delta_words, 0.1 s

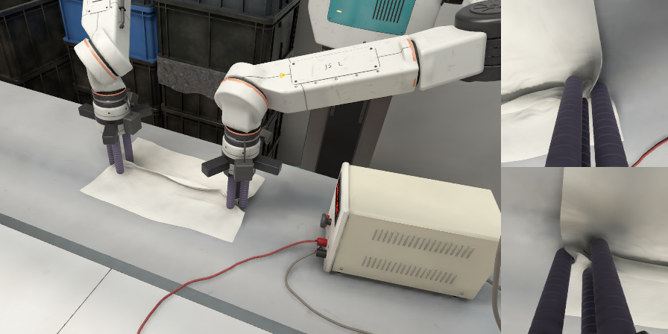R -242 556 694, 0 100 0, 79 0 62, 24. L 14 556 594, -1 100 0, 93 1 -37, 12. Camera 569, 5 62 79, 100 -8 0

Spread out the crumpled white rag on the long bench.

R right 2 down 3 tipaway 0 close 10 L left 3 down 2 away 1 tipaway 0 close 6
